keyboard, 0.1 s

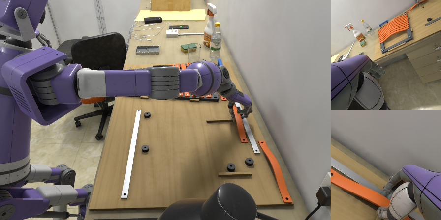R 281 667 827, 0 100 0, 100 0 0, 19, tips 15 30 124, 23 64 125, 7 64 125, -10 36 63. L -629 494 1130, 0 100 0, -95 0 -30, 96, tips 15 12 123, 21 -106 124, 4 -106 125, -13 -107 122. Base. Camera 1479, -2 61 79, 100 3 0

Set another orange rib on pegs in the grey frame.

R> r2 x15
